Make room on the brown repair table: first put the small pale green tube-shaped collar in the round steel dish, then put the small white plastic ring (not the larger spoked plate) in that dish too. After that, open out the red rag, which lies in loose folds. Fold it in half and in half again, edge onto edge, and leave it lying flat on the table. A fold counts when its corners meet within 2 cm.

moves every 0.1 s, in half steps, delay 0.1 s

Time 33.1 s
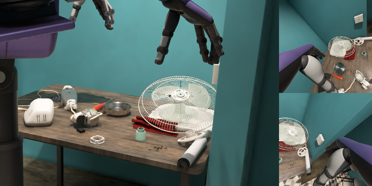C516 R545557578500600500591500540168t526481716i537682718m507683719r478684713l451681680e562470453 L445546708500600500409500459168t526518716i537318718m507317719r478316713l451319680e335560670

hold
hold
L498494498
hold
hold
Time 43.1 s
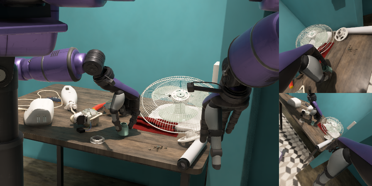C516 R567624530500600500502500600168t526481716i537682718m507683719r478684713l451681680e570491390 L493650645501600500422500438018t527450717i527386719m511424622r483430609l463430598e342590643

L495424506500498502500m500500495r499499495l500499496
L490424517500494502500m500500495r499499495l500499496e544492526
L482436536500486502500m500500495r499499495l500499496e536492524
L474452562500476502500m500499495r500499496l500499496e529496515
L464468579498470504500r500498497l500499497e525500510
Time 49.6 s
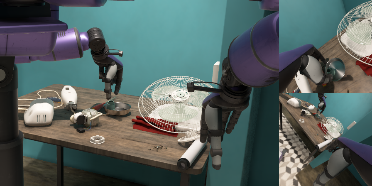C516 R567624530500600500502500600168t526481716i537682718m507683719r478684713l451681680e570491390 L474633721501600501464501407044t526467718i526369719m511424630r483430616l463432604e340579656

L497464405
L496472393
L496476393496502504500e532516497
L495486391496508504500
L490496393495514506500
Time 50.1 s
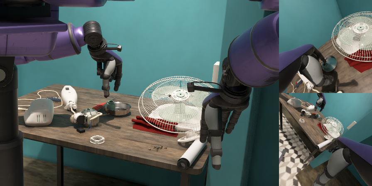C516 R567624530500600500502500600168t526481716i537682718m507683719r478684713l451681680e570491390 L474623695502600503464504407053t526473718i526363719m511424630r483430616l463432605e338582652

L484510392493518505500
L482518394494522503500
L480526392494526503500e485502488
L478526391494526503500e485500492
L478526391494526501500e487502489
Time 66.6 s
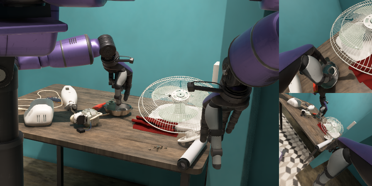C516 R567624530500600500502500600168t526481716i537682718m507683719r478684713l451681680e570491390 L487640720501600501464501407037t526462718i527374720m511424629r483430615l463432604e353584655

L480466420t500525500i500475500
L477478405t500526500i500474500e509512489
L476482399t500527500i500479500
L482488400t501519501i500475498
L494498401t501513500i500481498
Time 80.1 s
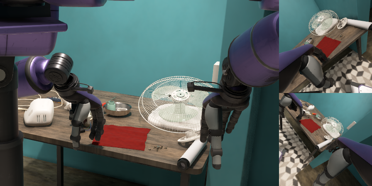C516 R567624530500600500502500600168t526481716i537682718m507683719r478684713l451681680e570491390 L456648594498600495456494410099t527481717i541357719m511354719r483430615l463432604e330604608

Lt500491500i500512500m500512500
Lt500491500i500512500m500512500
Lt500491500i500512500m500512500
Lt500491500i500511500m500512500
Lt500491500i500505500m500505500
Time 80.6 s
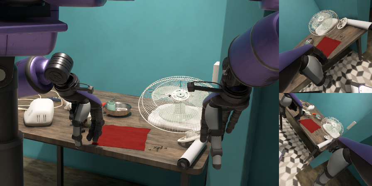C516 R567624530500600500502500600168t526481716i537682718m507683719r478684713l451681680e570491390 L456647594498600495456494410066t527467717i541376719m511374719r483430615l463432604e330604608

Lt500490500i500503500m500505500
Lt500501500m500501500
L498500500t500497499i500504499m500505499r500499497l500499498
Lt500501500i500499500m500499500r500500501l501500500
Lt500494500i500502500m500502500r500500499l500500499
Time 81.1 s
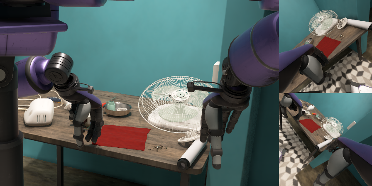C516 R567624530500600500502500600168t526481716i537682718m507683719r478684713l451681680e570491390 L456647594498600495456494410050t526459717i541383719m511382719r483430615l463432604e330604608

Lt500498501i500499501m500500501r500500502l501500501
Lt500499500m500501500
L500498502t500495499i500503499m500503499r500500498l501500498
L507498513t500499500i500501500m500501500r500500501l500500501
L515500530502496500500t500494499i500503499m500502499r500500498l500500499
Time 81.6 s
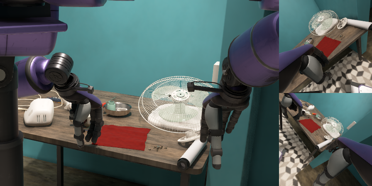C516 R567624530500600500502500600168t526481716i537682718m507683719r478684713l451681680e570491390 L457647594498600495456494410044t527454717i541384719m511383719r483429615l463431604e330604608

L529500553502492500500t500492498i499504499m500503499r500499495l500499496e552514519
L541500572502490500500t499499500i500499500m500500501r500500501l500500501e562514526
L550496587502488498500t500501500i500499500m500500501r500500502l501500501e568514527
L551496591502486498500t500498500i500501500m500502500r500500499l501500499e570512523
L553496592504486498500t500502501i500499501m500501500r500500501l501500501e572512525
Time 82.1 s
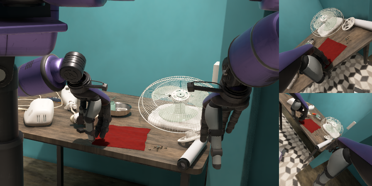C516 R567624530500600500502500600168t526481716i537682718m507683719r478684713l451681680e570491390 L466648610498600495463495407038t526449717i541386719m511385719r483430614l462431603e339606613

L553496592506488497500t500498500i500501500m500502499r500500499l500500499
L553496594506488497500t500504501i500498500m500498500r500500503l500501503
L553496594506486497500i500499500m500498500
L551496593507486495500t500502501m500498501e574502525
L551498591507486495500e570498529
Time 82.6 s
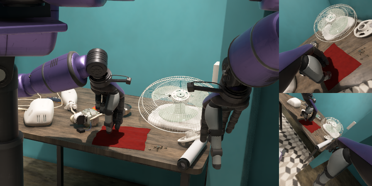C516 R567624530500600500502500600168t526481716i537682718m507683719r478684713l451681680e570491390 L481648635497600495475495403038t527450717i541386719m511386719r483430615l463432604e355607619

L548500589507488495500e568496525
L542506584506490497500e560494520
L529516569506492497500e545494516
L519524552
L509524535507498495500
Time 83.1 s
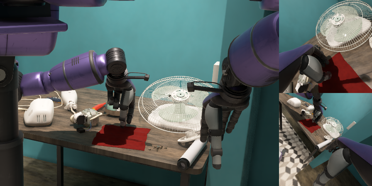C516 R567624530500600500502500600168t526481716i537682718m507683719r478684713l451681680e570491390 L493650659498600496485496401040t526451718i541385719m511385719r483430615l463432604e368606626

L500518520
L497508508
L496502502
hold
hold
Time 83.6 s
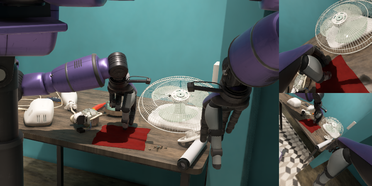C516 R567624530500600500502500600168t526481716i537682718m507683719r478684713l451681680e570491390 L495654664500600498485498401040t526451718i541385719m511385719r483430615l463432604e368605626

hold
hold
L498502500
L498506500
L498512500
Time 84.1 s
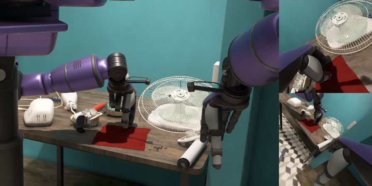C516 R567624530500600500502500600168t526481716i537682718m507683719r478684713l451681680e570491390 L495654664500600499485499401040t526451718i541385719m511385719r483430615l463432604e367606626

L498516500
L498516500
L498512500
L498508500
hold
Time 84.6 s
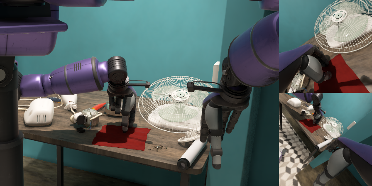C516 R567624530500600500502500600168t526481716i537682718m507683719r478684713l451681680e570491390 L495658665500600499486499401039t526451718i541386719m511385719r483430615l463432604e367606625

L498510498t500497499m500501499
Lt500491498i500502500m500503499r499500497l501499497
Lt501486497i500504499m500505498r499500495l501499495
L496508498t501486497i500505499m500506498r500500495l502499495
Lr500500495l501499496
Lt500497499m500502500r500499495l501499496
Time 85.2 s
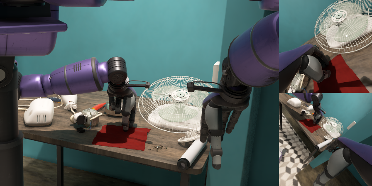C516 R567624530500600500502500600168t526481716i537682718m507683719r478684713l451681680e570491390 L495658665501600500486500401023t527439715i541390718m511390717r483430611l463431600e366606625

Lt501493498i499505499m500504499r500499495l501499496
Lr500499495l500499496
Lt501488496i499507498m499507498r500499495l500499496
L496506498t501489497i500506499m499506499r499499495l500499496
Li500506499m500505499r499499496l500499496
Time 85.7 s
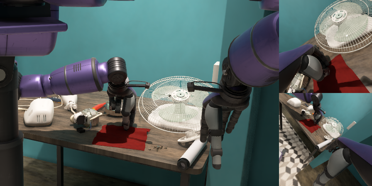C516 R567624530500600500502500600168t526481716i537682718m507683719r478684713l451681680e570491390 L495658665500600500486500401006t528429712i540396717m511396716r483429603l463429594e366606625

Lt500495499m500504499r499498497l500499497
Lt500495499i499504500m500504500l500498498
L498506496t500494498i499505499r500497498
Lt500493498i499506499m500503499
Lt500492498i500507499m500504499
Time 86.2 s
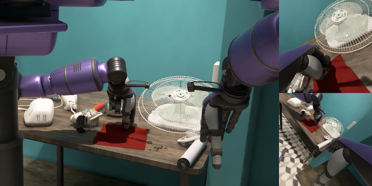C516 R567624530500600500502500600168t526481716i537682718m507683719r478684713l451681680e570491390 L495658665501600500486500401000t528423711i540400717m510403715r483426598l461426589e366606625

Lr499499499
Lt501491497i499507498m500505498
Lt501489497i499508498m500506498
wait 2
Lt501488496i499509498m499507498
Li498509497m499507497
Lt501487495i498509497m500508497
Li498510497
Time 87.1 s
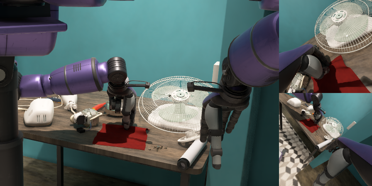C516 R567624530500600500502500600168t526481716i537682718m507683719r478684713l451681680e570491390 L495658665501600500486500401000t528423713i541402718m510404717r482425598l461426589e366606625

hold
Lt501486495
L496508496t500489496i499508497m499506497
L496504496t500492498i499507498m499505498
L498496496t500493498i499506498m499504498
L498486496t500495499m500503499
L499474494i499506498e529496511
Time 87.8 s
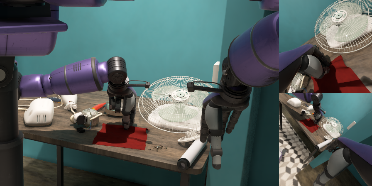C516 R567624530500600500502500600168t526481716i537682718m507683719r478684713l451681680e570491390 L495658665500600499486499401000t528423714i541402719m510405717r482425598l461426589e366606625

L497464492t500496499
L497458488
L496456480
L496460480i499505499
L496472483
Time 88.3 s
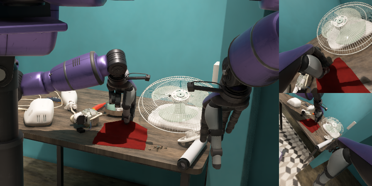C516 R567624530500600500502500600168t526481716i537682718m507683719r478684713l451681680e570491390 L495649662501600499486499401000t528424714i541402719m511404718r482425598l461426589e368606626

L495484489t499496499
Li499505498
hold
Lm500504499
hold
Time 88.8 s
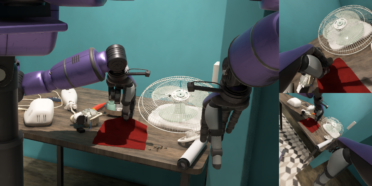C516 R567624530500600500502500600168t526481716i537682718m507683719r478684713l451681680e570491390 L494645659500600499485499401000t528424715i541402719m511405718r482425598l461426589e369606626

hold
hold
hold
hold
hold
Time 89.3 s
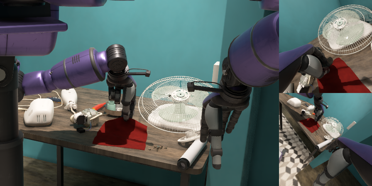C516 R567624530500600500502500600168t526481716i537682718m507683719r478684713l451681680e570491390 L494645659500600499485499401000t528424715i541403719m511405718r482425598l461426589e369606626

hold
hold
hold
hold
hold
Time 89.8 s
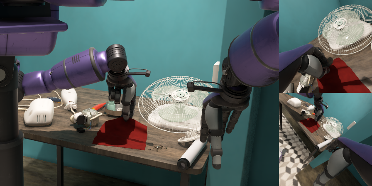C516 R567624530500600500502500600168t526481716i537682718m507683719r478684713l451681680e570491390 L494645659500600499485499401000t528424715i541403719m511405718r482425598l461426589e369606626

hold
hold
hold
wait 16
L497490492
L496482483
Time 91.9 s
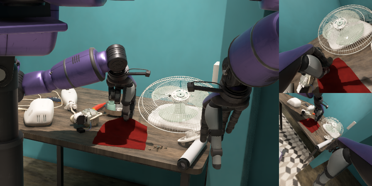C516 R567624530500600500502500600168t526481716i537682718m507683719r478684713l451681680e570491390 L494645659500600499485499401000t528424715i541403719m511405718r482425598l461426589e369606626

L493472469
L492468457e530504499
L489474449500502502500
L489488445500504502500
L491510445
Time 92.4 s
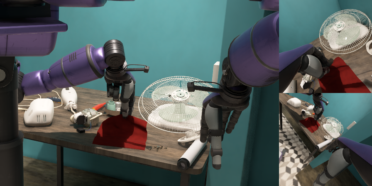C516 R567624530500600500502500600168t526481716i537682718m507683719r478684713l451681680e570491390 L492638651501600500485500401000t528424715i541403719m511405718r482425598l461426589e370607624

L489528449498502502500
L490542459
L493546469
L494542475e505504488
L496536482e507502493
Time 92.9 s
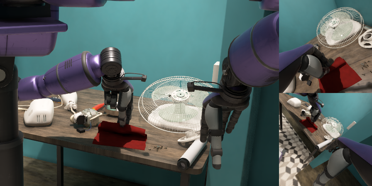C516 R567624530500600500502500600168t526481716i537682718m507683719r478684713l451681680e570491390 L491646639500600500484500401000t528424715i541403719m511405718r482425598l461426589e367610617

L495524489
L497516492
L496506496
hold
hold
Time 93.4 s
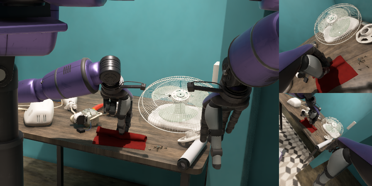C516 R567624530500600500502500600168t526481716i537682718m507683719r478684713l451681680e570491390 L490652635500600499483499401000t528424715i541403719m511405718r482425598l461426589e365610615

hold
hold
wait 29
L498496496
L499494494500498500500
L501494490500494500500
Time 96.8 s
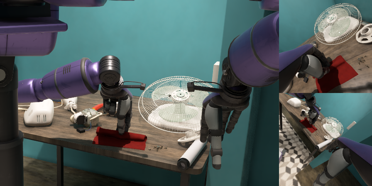C516 R567624530500600500502500600168t526481716i537682718m507683719r478684713l451681680e570491390 L490652635500600499483499401000t528424715i541403719m511405718r482425598l461426589e365610615

L501494488500492500500
L501498486500492500500
L501502488500494500500
L499504492500496500500
L499504494
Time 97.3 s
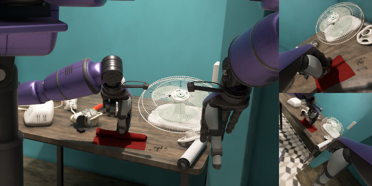C516 R567624530500600500502500600168t526481716i537682718m507683719r478684713l451681680e570491390 L491651632500600499490499401000t528424715i541403719m511405718r482425598l461426589e368611612

hold
hold
hold
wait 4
L496498498500502500500
L494498495500506500500
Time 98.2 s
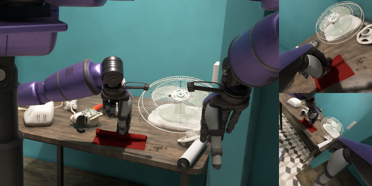C516 R567624530500600500502500600168t526481716i537682718m507683719r478684713l451681680e570491390 L491652632500600499490499400000t528424715i541403719m511405718r482425598l461426589e368612611

L495498493500506500500
L495498493500504500500
L494498495500504500500
Lt499501500i499501499m500499499r500501503l501501502
Lt499512501i500495500m500492500r500502506l502504509
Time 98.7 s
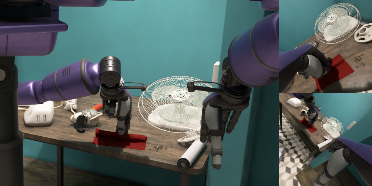C516 R567624530500600500502500600168t526481716i537682718m507683719r478684713l451681680e570491390 L490652631500600499485499401000t528424715i541403719m511405718r482425598l461426589e366611612

Lt498519503i500490501m500487501r500504514l501503509
Lt499518503r500502508l501502506
Ll500501503
Lt500503500r500500504l500500503
Li500499500r500502505l500500503
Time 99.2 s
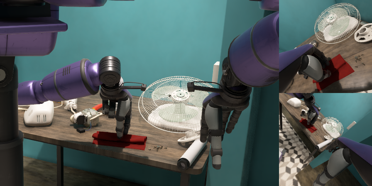C516 R567624530500600500502500600168t526481716i537682718m507683719r478684713l451681680e570491390 L490652631500600499485499401026t526444718i541393720m511392719r482429610l462430599e366611612

Lr500500504l501500503
Lr500500503l501500502
L498498500t500504500i500496500m500496500l501501502
L498492500t500507500i500493500m500493500
L498486500t500507500l501501501
L498480502498500500500l501501501
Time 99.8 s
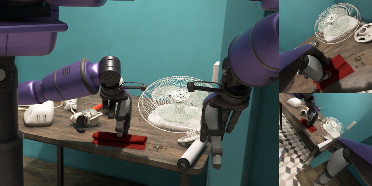C516 R567624530500600500502500600168t526481716i537682718m507683719r478684713l451681680e570491390 L490651631500600499486499401032t526447717i541389720m511389719r483430616l462431603e366611612

L498476502496500502500t500503500i500497500m500497500
L500478500488502503500t500510500i500490500m500489500
L500484498482502504500t500515500i500485500m500485500e539500508
L498490498478500504500e538500506
L498492500478500504500
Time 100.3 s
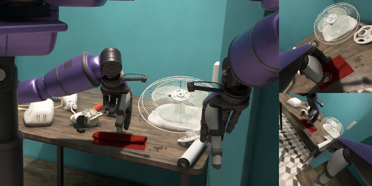C516 R567624530500600500502500600168t526481716i537682718m507683719r478684713l451681680e570491390 L490647630499599490485490402057t526460718i541376720m511376719r483430616l463432604e369611613

L498496498482502502500
L498496498490502501500
L498498498498500502500
hold
hold
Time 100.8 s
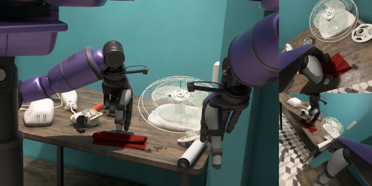C516 R567624530500600500502500600168t526481716i537682718m507683719r478684713l451681680e570491390 L490646629496597475484475404070t526466717i541370720m511370719r483430616l463432604e372611613

L498498500
hold
L500504498
L501512494
L503522490
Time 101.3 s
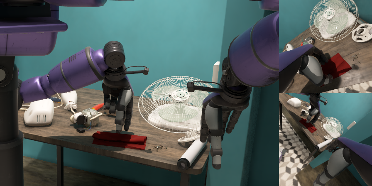C516 R567624530500600500502500600168t526481716i537682718m507683719r478684713l451681680e570491390 L490646629496597476485476404070t526466717i541370720m511370719r483430616l463432604e372611613

L505528488
L503528488
L501520490
L497512488
L494504481
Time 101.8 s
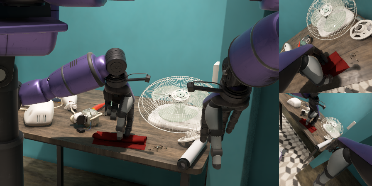C516 R567624530500600500502500600168t526481716i537682718m507683719r478684713l451681680e570491390 L491653626495597476485476404070t526466717i541370720m511370719r483430616l463432604e371612610

L493500471
L493498465
L494498463
L493498465e519504492
L491498465498500500500e519504492
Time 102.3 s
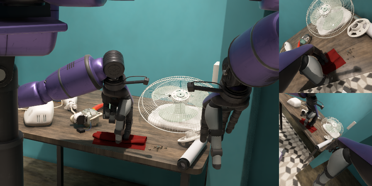C516 R567624530500600500502500600168t526481716i537682718m507683719r478684713l451681680e570491390 L490653619496597477485476404070t526466717i541370720m511370719r483430616l463432604e370613605

L492498463e521504488
L494496463
L493492465
L493486467
L495478471e531510467
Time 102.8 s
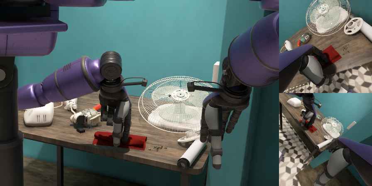C516 R567624530500600500502500600168t526481716i537682718m507683719r478684713l451681680e570491390 L488652609497597477485476404070t526466717i541370720m511370719r483430616l463432604e369615602

L496472476e538518417
L496470482e541518385
L496474483e543512392
L495478487e540506420
L497482492e537504445
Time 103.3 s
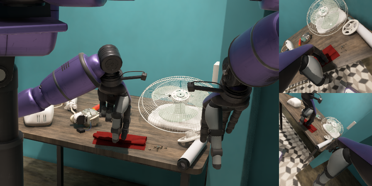C516 R567624530500600500502500600168t526481716i537682718m507683719r478684713l451681680e570491390 L488645603497597475484474405070t526466717i541370720m511370719r483430616l463432604e373618580

L496490496e531500473
hold
hold
hold
L509500507
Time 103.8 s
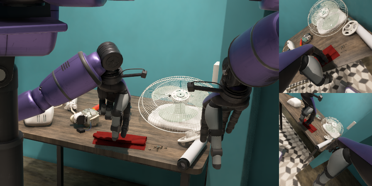C516 R567624530500600500502500600168t526481716i537682718m507683719r478684713l451681680e570491390 L487643602496597476485476404070t526466717i541370720m511370719r483430616l463432604e375618572

L521502516
L537504530
L550506543
L559504550
L559506550e573492539
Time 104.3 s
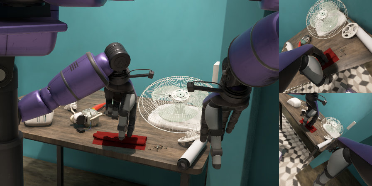C516 R567624530500600500502500600168t526481716i537682718m507683719r478684713l451681680e570491390 L495644609496597475485475404070t526466717i541370720m511370719r483430616l463432604e383618575

L554510547
L544516540
L530520527
R494500497 L513526515
L503524506
